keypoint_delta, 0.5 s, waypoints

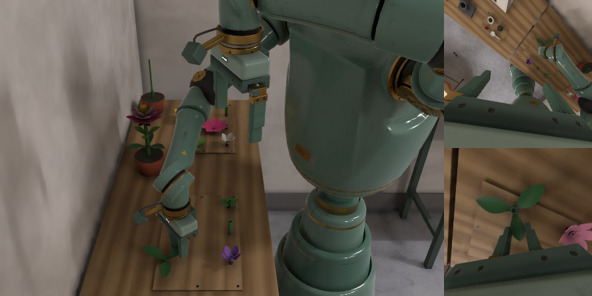R -101 819 763, 0 100 1, -59 0 80, 28. L 27 370 633, 0 100 0, -44 0 90, 110. Base. Camera 858, 0 56 83, 100 -1 0

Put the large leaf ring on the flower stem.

R500480500495500507505500493 L499500500502500500501499500 B500500500
